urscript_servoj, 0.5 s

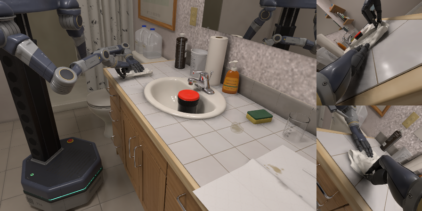R joints -11 54 -79 81 32 -43 25, 364 279 818, 10 26 -96, 33 90 28, 0, tips 13 43 124, 16 54 126, 6 45 63, -10 43 56, -22 42 51. L joints 100 31 -47 70 81 -97 -94, 344 463 752, 30 -23 -93, -68 64 -37, 30, tips 56 -104 74, 26 -144 97, 4 -154 102, -18 -145 98, -40 -123 85. Torso joints 517. Camera 967 -859 1324, -27 83 -49, 94 33 3
servoj([-0.1948, 0.9412, -1.3774, 1.4057, 0.5651, -0.7541, 0.4430]) # right
rq_move(255) # right
set_thumb([0.013, 0.043, 0.124]) # right
set_index([0.016, 0.054, 0.126]) # right
set_middle([0.006, 0.045, 0.063]) # right
set_ring([-0.010, 0.043, 0.056]) # right
set_little([-0.022, 0.042, 0.051]) # right
servoj([1.7415, 0.5401, -0.8232, 1.2286, 1.4146, -1.7009, -1.6452]) # left
rq_move(176) # left
set_thumb([0.056, -0.104, 0.074]) # left
set_index([0.026, -0.144, 0.097]) # left
set_middle([0.004, -0.154, 0.102]) # left
set_ring([-0.018, -0.145, 0.098]) # left
set_little([-0.040, -0.123, 0.085]) # left
set_torso([0.517])

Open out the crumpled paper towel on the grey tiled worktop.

rq_move(214) # right
set_thumb([0.015, 0.025, 0.124]) # right
set_index([0.015, 0.068, 0.126]) # right
set_middle([0.006, 0.043, 0.073]) # right
set_ring([-0.010, 0.041, 0.063]) # right
set_little([-0.021, 0.039, 0.059]) # right
rq_move(175) # left
set_middle([0.004, -0.153, 0.102]) # left
